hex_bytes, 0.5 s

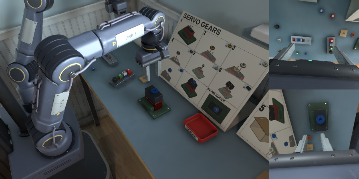R 26 531 633, 0 100 -1, -86 0 -52, 37. L -108 454 901, 0 100 0, 53 0 -85, 110. Base. Camera 662, -6 69 72, 100 8 0

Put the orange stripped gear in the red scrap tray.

5446A39DC800800800AA68027FB801800800800000800800800
